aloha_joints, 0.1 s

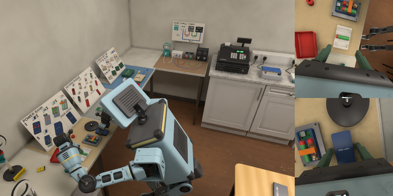R joints 113 43 -80 120 -114 96 86, 507 -184 876, 34 -7 -94, -19 -98 1, 74. L joints 110 26 -54 79 -87 102 -49, 581 114 970, -8 -41 -91, -98 20 0, 76. Torso joints 339. Camera -39 993 2084, 12 -81 -58, -99 -14 -1
[1.922, 0.456, -0.944, 1.379, -1.519, 1.780, -0.856, 0.69, 1.980, 0.755, -1.403, 2.102, -1.983, 1.668, 1.492, 0.67, 0.339]

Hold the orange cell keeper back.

[1.921, 0.456, -0.944, 1.380, -1.519, 1.780, -0.856, 0.69, 2.014, 0.745, -1.373, 2.097, -1.936, 1.703, 1.488, 0.67, 0.339]
